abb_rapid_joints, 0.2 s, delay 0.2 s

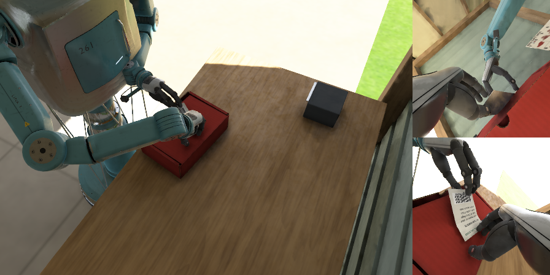R joints 63 20 -66 83 83 -66 -44, 466 0 875, -1 2 -100, -9 100 2, 35, tips 15 22 124, 21 72 125, 4 72 125. L joints -8 20 -57 116 -100 -53 86, 368 48 901, 88 -1 -48, -47 15 -87, 16, tips 12 -30 125, 21 -61 125, 4 -61 125. Torso joints 312. Base. Camera 847 -446 1689, -34 47 -81, 81 58 0
T_ROB_R: MoveAbsJ [62.9,20.4,-66.5,83.5,83.3,-66.4,-44.4], vmax, fine, tool0;
T_ROB_R: g_MoveTo 34.8;
T_ROB_R: Set_thumb [15.2,22.3,124.3];
T_ROB_R: Set_index [21.3,72.0,125.3];
T_ROB_R: Set_middle [4.0,72.3,125.3];
T_ROB_L: MoveAbsJ [-7.5,19.7,-56.8,116.2,-100.3,-53.4,86.3], vmax, fine, tool0;
T_ROB_L: g_MoveTo 16.1;
T_ROB_L: Set_thumb [12.3,-30.3,124.6];
T_ROB_L: Set_index [21.1,-61.3,125.1];
T_ROB_L: Set_middle [4.2,-61.4,125.1];
Set_torso [312.5];
Set_base [0.0,0.0,0.0];

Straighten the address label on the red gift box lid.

T_ROB_R: MoveAbsJ [62.5,20.6,-66.5,83.0,83.3,-66.1,-45.1], vmax, fine, tool0;
T_ROB_R: g_MoveTo 42.0;
T_ROB_R: Set_thumb [12.2,15.2,124.5];
T_ROB_R: Set_index [21.3,72.2,125.4];
T_ROB_L: MoveAbsJ [-8.1,22.3,-55.9,118.5,-98.6,-52.2,86.2], vmax, fine, tool0;
T_ROB_L: g_MoveTo 16.2;
T_ROB_L: Set_thumb [13.2,-30.3,123.6];
T_ROB_L: Set_index [21.1,-60.5,125.3];
T_ROB_L: Set_middle [4.2,-60.9,125.1];
Set_base [-0.1,-0.1,0.0];
